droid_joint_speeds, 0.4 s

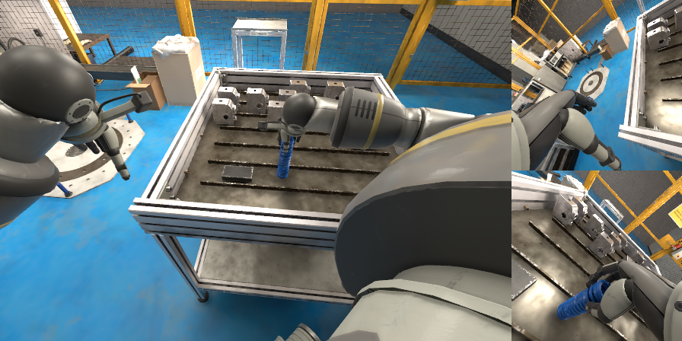R joints 27 73 -22 116 34 -80 80, 539 -437 129, 0 0 -100, 71 -71 0, 23, tips 12 24 103, 28 53 104, 2 65 106, -11 57 103, -23 58 92. L joints 84 13 -61 108 35 -109 69, 596 -38 274, 0 0 -100, -100 0 0, 81, tips 13 10 103, 18 -89 104, 3 -89 105, -11 -90 102, -24 -88 86. Torso joints 208. Camera 210 -51 550, 53 -44 -73, -64 -77 0

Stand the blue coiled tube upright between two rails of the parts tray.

[0.03, 0.04, 0.04, 0.03, 0.07, -0.04, -0.02, 0.87, -0.006, -0.056, 0.039, -0.001, 0.035, 0.018, 0.000, 0.021, 0.010, 0.002, -0.007, -0.003, 0.000, 0.000, 0.000, 0.00, 0.00, 0.00, 0.00, 0.00, 0.00, 0.00, 0.00, 0.000, 0.000, 0.000, 0.000, 0.000, 0.000, 0.000, 0.000, 0.000, 0.000, 0.000, 0.000, 0.000, 0.000, 0.000, 0.000]
